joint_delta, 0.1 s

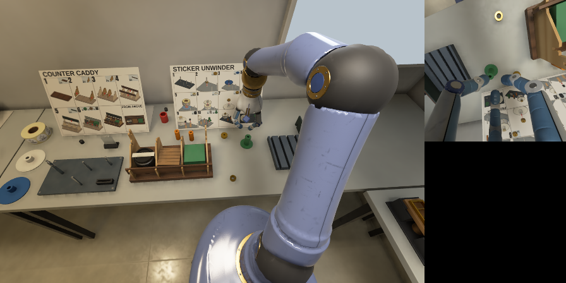R joints 20 22 25 102 -12 59 -34, 503 -7 193, -1 -2 -100, 73 68 -2, 25, tips 0 -21 147, 17 10 146, -17 10 146. Torso joints 486. Base. Camera 14 147 742, 60 -3 -80, -5 -100 0

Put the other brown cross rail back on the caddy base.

R560506496505490488370501t500500500i500500500m500500500 B500500500
